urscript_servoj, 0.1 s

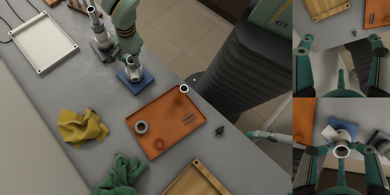R joints 92 72 -86 110 -127 117 -64, 425 -407 1005, 0 0 -100, -46 -89 0, 35, tips 0 -25 146, 23 14 146, -21 13 146. L joints 109 28 -91 99 -112 118 -58, 477 105 1121, 0 0 -100, 0 -100 0, 142, tips 0 82 147, 71 -41 147, -71 -41 147. Torso joints 386. Base. Camera 657 -151 1511, -26 -22 -94, -59 81 -3
servoj([1.6003, 1.2489, -1.4985, 1.9124, -2.2115, 2.0354, -1.1101]) # right
rq_move(191) # right
set_thumb([0.000, -0.025, 0.146]) # right
set_index([0.023, 0.014, 0.146]) # right
set_middle([-0.021, 0.013, 0.146]) # right
servoj([1.9071, 0.4806, -1.5796, 1.7199, -1.9473, 2.0555, -1.0081]) # left
rq_move(0) # left
set_thumb([0.000, 0.082, 0.147]) # left
set_index([0.071, -0.041, 0.147]) # left
set_middle([-0.071, -0.041, 0.147]) # left
set_torso([0.386])
set_base([0.000, 0.000, 0.0000])

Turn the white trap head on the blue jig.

servoj([1.5788, 1.2503, -1.4764, 1.9118, -2.2199, 2.0414, -0.9493]) # right
rq_move(218) # right
set_thumb([0.000, -0.002, 0.134]) # right
set_index([-0.008, -0.004, 0.128]) # right
set_middle([0.007, -0.004, 0.128]) # right
servoj([1.9072, 0.4796, -1.5797, 1.7191, -1.9473, 2.0558, -1.0081]) # left
set_base([0.000, 0.000, 0.0003])
